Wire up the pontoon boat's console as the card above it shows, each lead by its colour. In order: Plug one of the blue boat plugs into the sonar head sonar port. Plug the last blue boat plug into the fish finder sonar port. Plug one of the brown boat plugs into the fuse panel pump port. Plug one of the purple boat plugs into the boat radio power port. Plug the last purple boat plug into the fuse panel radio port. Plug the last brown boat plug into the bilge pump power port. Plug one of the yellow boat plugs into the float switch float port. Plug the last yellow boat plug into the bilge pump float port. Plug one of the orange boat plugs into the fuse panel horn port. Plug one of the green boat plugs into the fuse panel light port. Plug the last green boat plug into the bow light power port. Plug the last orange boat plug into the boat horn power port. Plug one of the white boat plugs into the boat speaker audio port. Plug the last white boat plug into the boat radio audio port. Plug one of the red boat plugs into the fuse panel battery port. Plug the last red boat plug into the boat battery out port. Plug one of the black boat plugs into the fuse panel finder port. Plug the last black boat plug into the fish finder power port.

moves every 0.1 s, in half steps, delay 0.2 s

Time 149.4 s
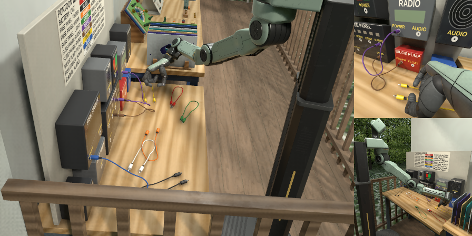C532 R480723671500587451400500498011t522535629i523578631m508553590r486548580e548654630

R501546469
R501554461500498500500
R500548463
R500540475
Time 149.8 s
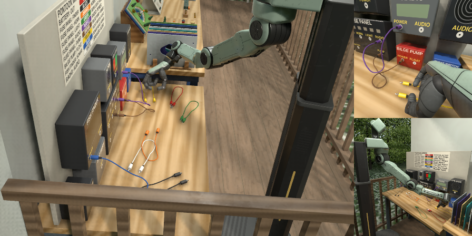C532 R481728668501588452400500498011t522535629i523578631m508553590r486548580e548658627

R500528488
R500518496
R501512497t500501500i500498500
R501506497t500504500i500495500
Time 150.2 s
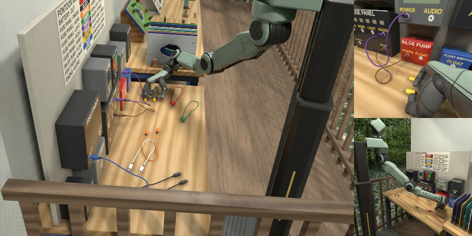C532 R481737662501587452400500497011t522535629i523578631m508553590r486548580e549662623

R500504500502500499500
R500504500t500504500i501495500
Ri501495500
Ri501495500
